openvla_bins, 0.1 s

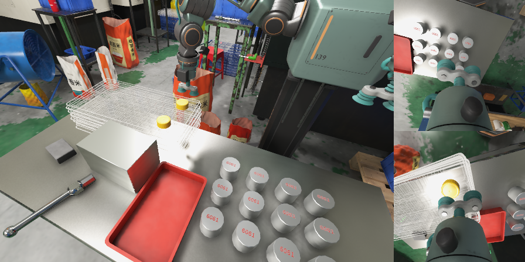R -32 -139 638, -4 72 69, 91 31 -26, 40. L 325 -49 323, -4 72 69, 92 30 -26, 40. Camera 524, 4 -72 -69

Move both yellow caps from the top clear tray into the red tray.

128 129 128 128 128 128 255 128 128 128 128 128 128 255
